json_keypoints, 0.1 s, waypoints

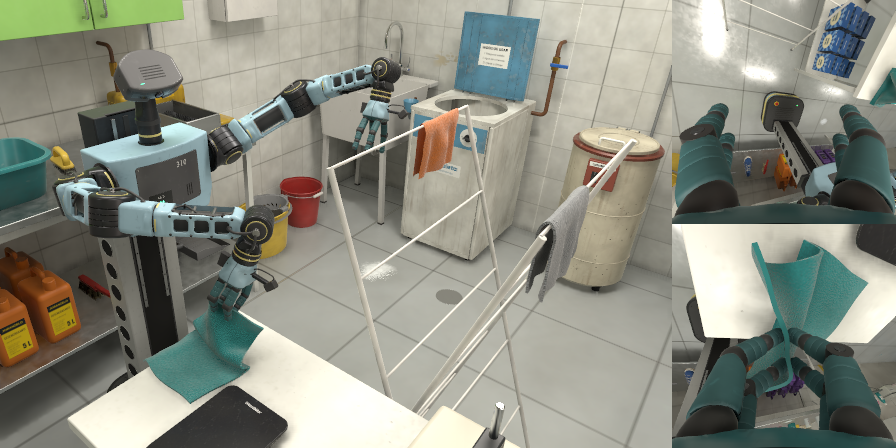R 533 -176 965, -23 -30 -93, 28 -93 23, 0, tips 18 -6 131, 19 10 132, -19 12 130, -19 -1 129. L 468 450 1155, 3 -33 -94, 22 -92 33, 112, tips 19 66 131, 19 -66 131, -19 -66 131, -19 66 131. Camera 1311 -775 1701, -54 69 -48, 78 63 2
{"right": {"points": [560.4, -140.2, 1076.3, 529.9, -166.9, 962.9, 535.5, -185.6, 967.5], "thumb": [18.5, -5.8, 130.9], "index": [18.6, 10.2, 131.6], "middle": [-18.6, 12.3, 130.1], "ring": [-18.6, -0.7, 129.1]}, "left": {"points": [464.8, 489.7, 1268.0, 482.6, 389.3, 1176.6, 453.5, 510.2, 1133.2], "thumb": [18.6, 66.1, 131.0], "index": [18.6, -66.1, 131.0], "middle": [-18.6, -66.1, 131.0], "ring": [-18.6, 66.1, 131.0]}}

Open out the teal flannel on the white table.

{"right": {"points": [561.4, -140.9, 1076.5, 530.3, -166.5, 963.0, 536.1, -185.6, 967.5], "thumb": [18.4, 8.1, 123.8], "index": [18.6, -11.4, 121.0], "middle": [-18.6, -4.1, 122.1], "ring": [-18.6, 14.5, 120.4]}, "left": {"points": [464.9, 489.3, 1268.1, 482.1, 389.9, 1175.6, 453.6, 511.4, 1133.5]}}
